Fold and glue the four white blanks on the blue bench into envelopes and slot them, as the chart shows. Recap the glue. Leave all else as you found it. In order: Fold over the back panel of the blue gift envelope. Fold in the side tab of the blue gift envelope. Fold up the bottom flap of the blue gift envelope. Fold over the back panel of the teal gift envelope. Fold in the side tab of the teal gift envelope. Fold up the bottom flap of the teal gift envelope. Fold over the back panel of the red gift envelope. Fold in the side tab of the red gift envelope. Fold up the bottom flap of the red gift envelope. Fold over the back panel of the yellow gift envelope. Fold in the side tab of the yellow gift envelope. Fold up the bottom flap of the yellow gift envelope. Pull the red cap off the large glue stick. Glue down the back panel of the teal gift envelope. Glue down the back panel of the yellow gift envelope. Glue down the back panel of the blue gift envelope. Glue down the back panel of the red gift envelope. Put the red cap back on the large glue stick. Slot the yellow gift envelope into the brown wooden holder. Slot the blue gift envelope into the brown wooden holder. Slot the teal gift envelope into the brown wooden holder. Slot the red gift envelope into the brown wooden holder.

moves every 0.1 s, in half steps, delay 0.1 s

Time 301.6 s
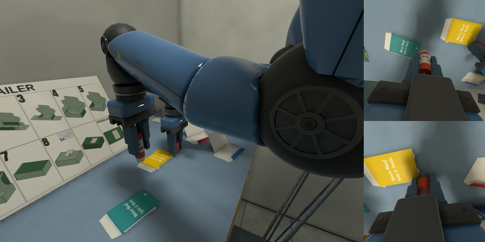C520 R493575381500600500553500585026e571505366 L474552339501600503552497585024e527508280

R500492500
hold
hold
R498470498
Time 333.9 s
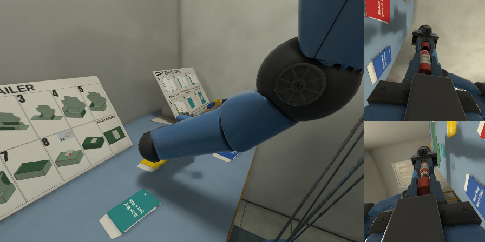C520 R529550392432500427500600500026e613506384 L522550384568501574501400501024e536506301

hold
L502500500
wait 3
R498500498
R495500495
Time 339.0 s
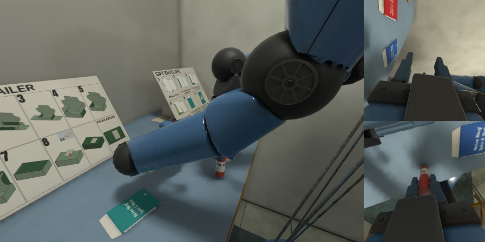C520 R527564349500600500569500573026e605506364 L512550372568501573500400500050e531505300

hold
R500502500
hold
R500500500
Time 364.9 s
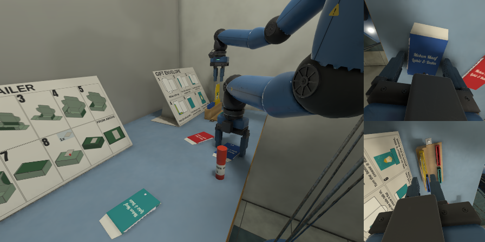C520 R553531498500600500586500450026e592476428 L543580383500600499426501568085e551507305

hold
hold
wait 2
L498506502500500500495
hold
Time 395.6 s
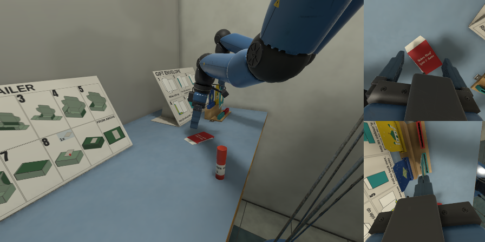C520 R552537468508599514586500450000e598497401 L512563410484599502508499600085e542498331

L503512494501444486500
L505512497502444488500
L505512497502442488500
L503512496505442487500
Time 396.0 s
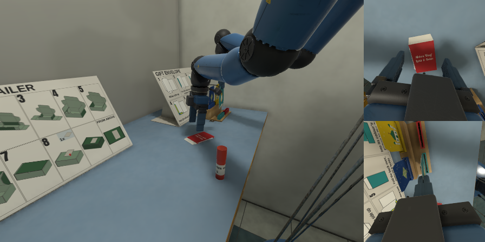C520 R552537468508599514586500450000e598497401 L513566409494600498464499593085e540496333

L502512498504448489500
L502506498501468492500
hold
hold
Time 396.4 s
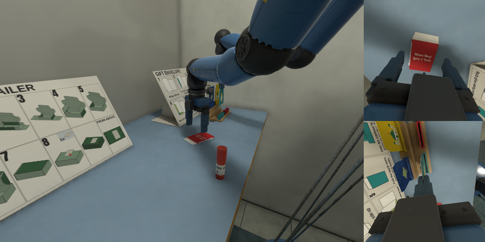C520 R552537468508599514586500450000e598497401 L514568408500600499442501581085e538496333

hold
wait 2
R500502500 L500500500
hold
hold
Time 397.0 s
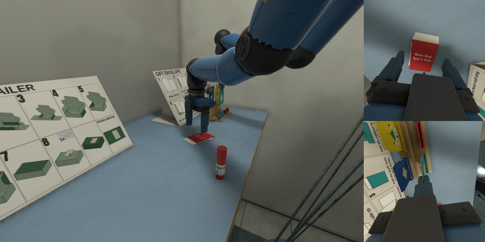C520 R552537468508599514586500450000e598497401 L514568408500600499442501582085e538496333

hold
R503512496
R503526494
R503530494
R503526496
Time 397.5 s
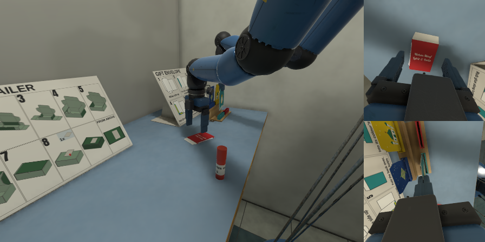C520 R552540467508599514586500449000e598498400 L514568408500600499442501582085e538496333

R503518496
hold
hold
hold
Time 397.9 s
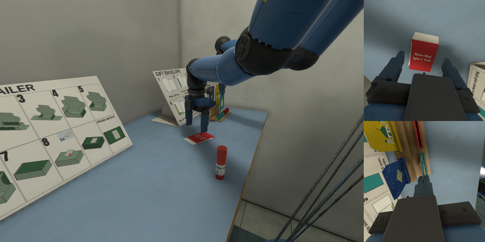C520 R552544467508599514586500450000e599499399 L514568408500600499442501582085e538496333

R500500500
R500506502
R498510502
R498510500
R498508498
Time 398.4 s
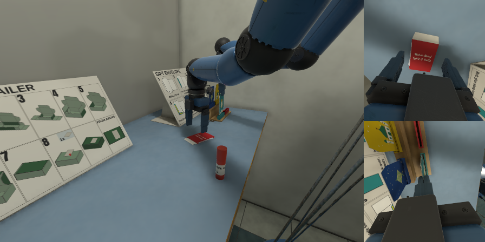C520 R552546467508599514586500450000e599499399 L514568408500600499442501582085e538496333

R499506496498500500500
R499504496498500502500
R498504498497500504500
R502504500495500503500
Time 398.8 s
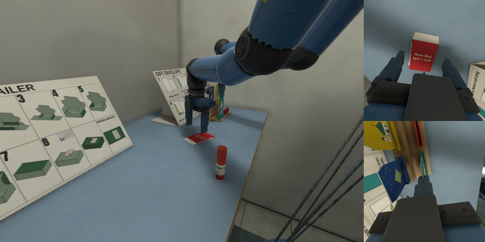C520 R552547466507599512586500450000e599499399 L514568408500600499442501582085e538496333

R504504503493500503500
R505506505491500504500
R505506505491500504500
R505504505493500505500
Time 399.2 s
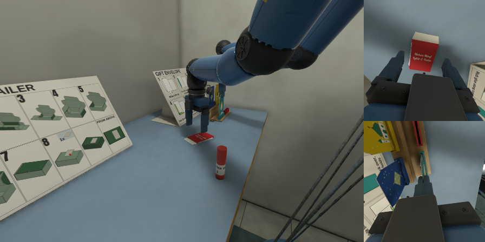C520 R553548467504600507586500449000e599498401 L514568408500600499442501582085e538496333

R505504505493500505500
R503504507493500505500
R503504507493500503500
R503506505493500503500
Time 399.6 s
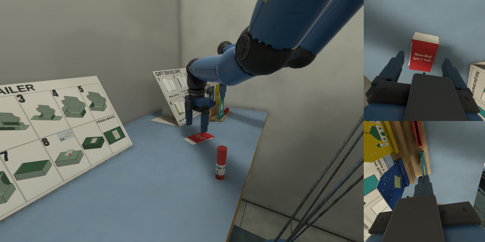C520 R554549469501600501586500450000e600497404 L514568408500600499442501582085e538496333

R504508503
R500508502
R500510500
R500508500
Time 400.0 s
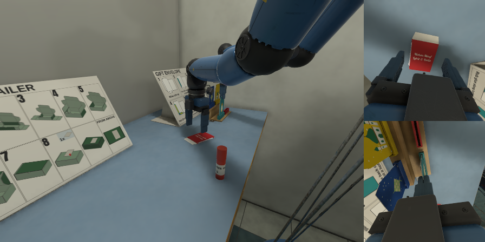C520 R554551469500600499586500450000e600496405 L514568408500600499442501582085e538496333

R500506500
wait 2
R502502500500500500526
R502504500
hold
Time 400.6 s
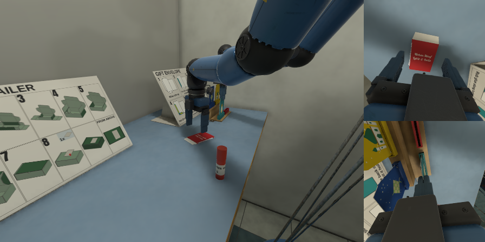C520 R554552470500600500586500450000e600496405 L514568408500600499442501582085e538496333

R502498498
R502470498
R502444498
R502456498
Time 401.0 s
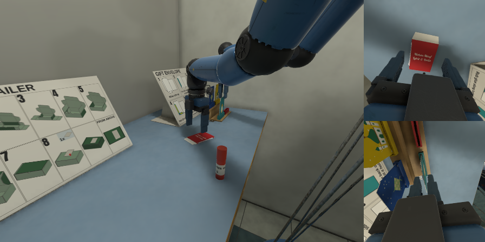C520 R554546469500600500586500449026e600497404 L514568408500600499442501582085e538496333

hold
hold
hold
hold
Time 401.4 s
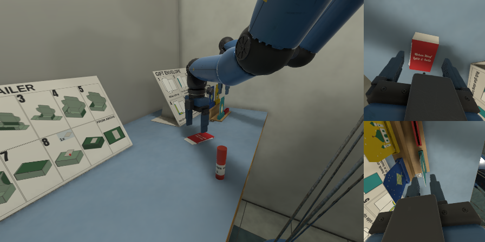C520 R555544469500600500586500449026e600496405 L514568408500600499442501582085e538496333

hold
hold
L513518507
L526536515
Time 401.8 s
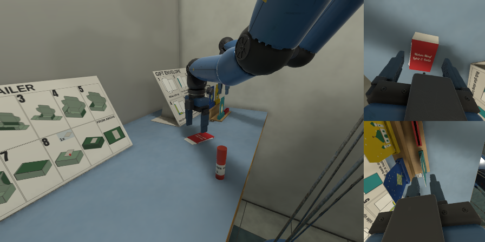C520 R554544469500600500586500449026e600496405 L515569409500600499442501582085e538495334

L526542515500502500500
L520538514
L513532509
L505524505
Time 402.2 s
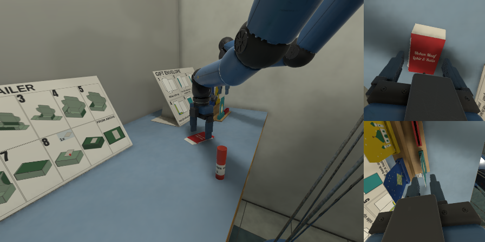C520 R555544469500600500586500449026e600496405 L519577412500600499443501582085e539493338

L502516500
L500508500
hold
hold
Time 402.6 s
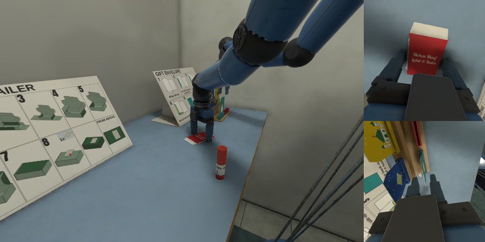C520 R555544469500600500586500450026e600496405 L519580412500600499443501582085e539491341

hold
L500502498500502500480
hold
L500502498500500500500
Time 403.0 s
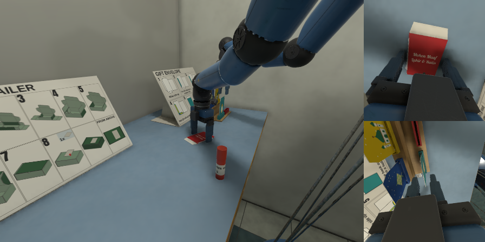C520 R555544469500600500586500449026e600496405 L519580412500600499443501582084e539491341

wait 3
L500502500500500500494
hold
hold
R501484474507484516500 L500474502500512502500
R500468447514468531500 L501448504499526506500
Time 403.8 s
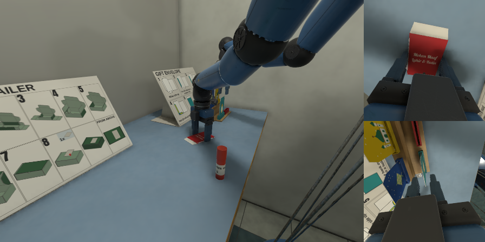C520 R554544469498600500587501451026e602498402 L519580412500600499444501583069e539492339

R502462435515462538500 L505452505498540510500
R503460433513460539500 L507470505497554514500
R501460433509460540500 L504478509497560514500
R498462435504462542500 L504480511497558514500
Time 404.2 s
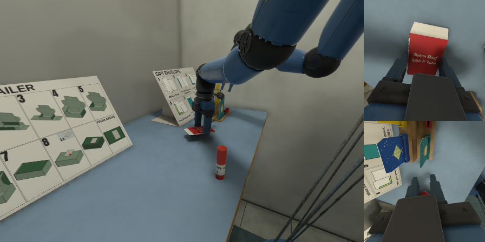C520 R554537457473596507593527475026e612505389 L520571413493600499470499595069e542494338

R498464435502462541500 L504482513497558514500
R499462433500460541500 L506482513499560514500
R502458427498460540500 L506480513504558513500
R503458429497464538500 L506478511506558511500
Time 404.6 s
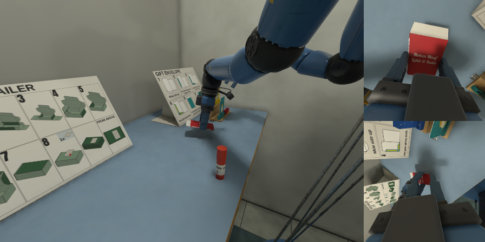C520 R554529442445583497583555503026e621508377 L521567416483598503515499599069e545495336

R502472456496478524500 L506480511506558511500
L508482514508558512500
R498500500500498502500 L507482516508558512500
L508482514508560512500
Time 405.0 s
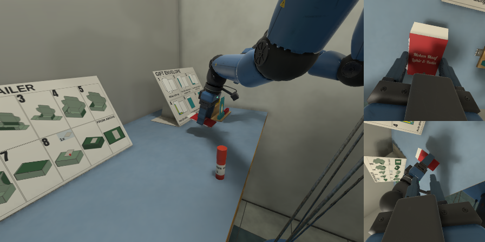C520 R554523433432572485570570515026e624508372 L523562419479596519561498579069e547499328

L510480514510560510500
L510478514511558508500
L510478514511558506500
L512478514513558505500
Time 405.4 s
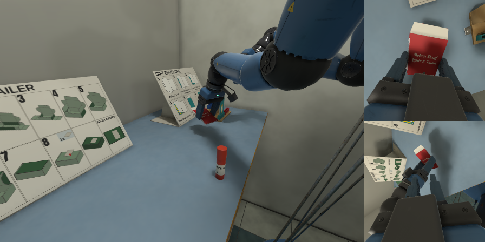C520 R554523433432572485570570515026e624508372 L525558422483593533587499549069e547501324

R500500500 L513480515514560503500
L513480515514560501500
L516480513513558498500
L516480511515558499500
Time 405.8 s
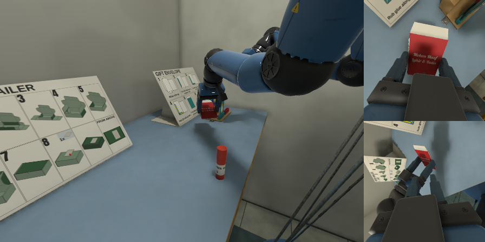C520 R554523433432572485570570515026e624508372 L528553426502588548600498500069e545503320

L516478511515560499500
L517478509513560498500
L517478509513560496500
L517480507511560494500
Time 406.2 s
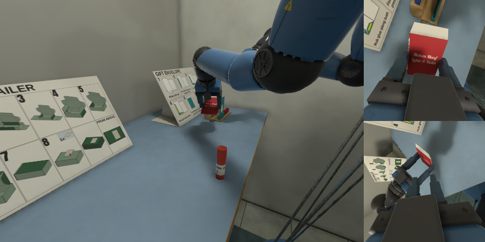C520 R554523433432572485570570515026e624508372 L531549428522583551592498461069e542502322

L517478507510560492500
L515478505510558490500
L516478503510558490500
L514478501508560489500
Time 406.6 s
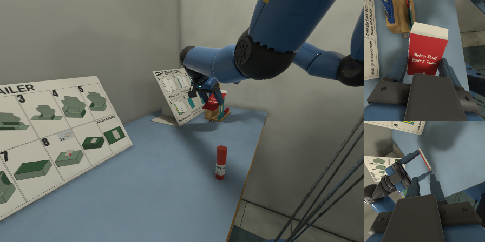C520 R554523433432572485570570515026e624508372 L536544429552576539562499421069e534494334

L514478501508560489500
L512480500506554491500
L508488501503534494500
hold
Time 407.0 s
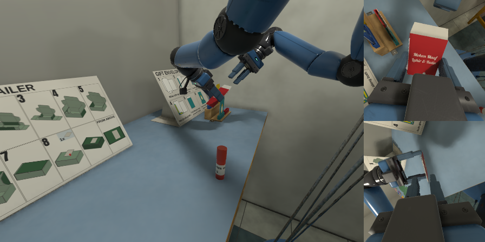C520 R554523433432572485570570515026e624508372 L538539430570570517524500403069e528482348

L500500498
hold
hold
hold
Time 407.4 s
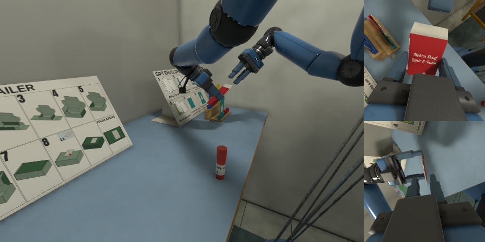C520 R554523433432572485570570515026e624508372 L539539429570570516522500403069e528482348

hold
L498500500
hold
hold
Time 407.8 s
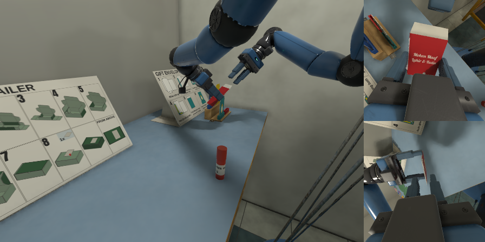C520 R554523433432572485570570515026e624508372 L538539429570570516522500403069e528482348

hold
R488512498
R476526496
R475530493
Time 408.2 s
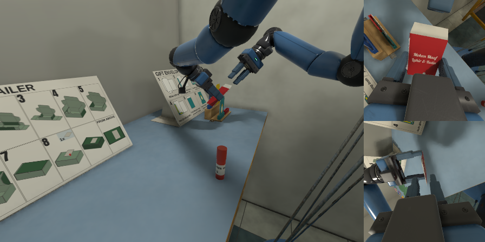C520 R552525433432572485570570515026e624508372 L538539429570570516522500403069e528482348

R477524494
R484514497500500500500
hold
hold
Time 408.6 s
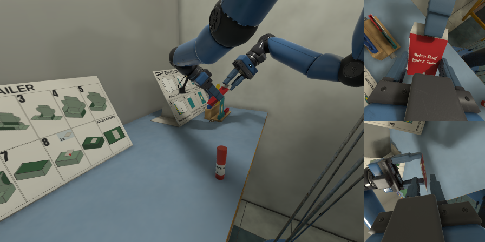C520 R548529432432572485570570515026e624508372 L538539429570570516522500403069e528482348

hold
hold
R500500498500500500474
hold
R500498500
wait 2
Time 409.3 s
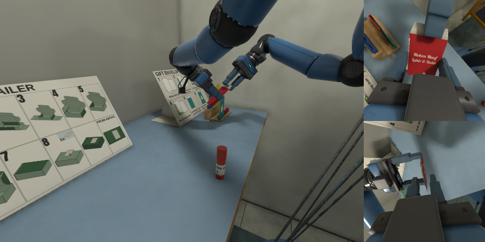C520 R548529432432572485570570515016e624508372 L538539429570570516522500403069e528482348

hold
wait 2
L500498500500500500516
hold
hold
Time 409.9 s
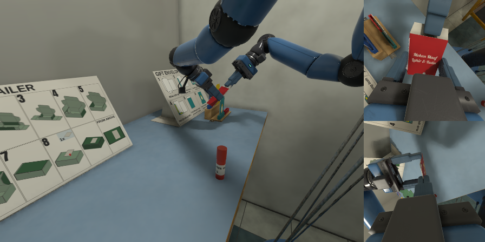C520 R548529432432572485570570515000e624508372 L538539429570570516522500403069e528482348

L502500500
hold
hold
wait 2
L487488495
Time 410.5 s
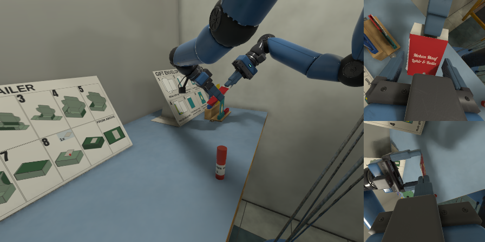C520 R548529432432572485570570515000e624508372 L539539429570570516522500403085e528482348

L464466487
L462462487
L481480492
hold
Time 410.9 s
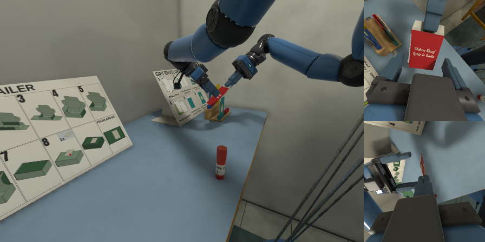C520 R548529432432572485570570515000e624508372 L533534428570570516523500403085e525482347

hold
hold
L500500500
R506500499500502498500 L497500493
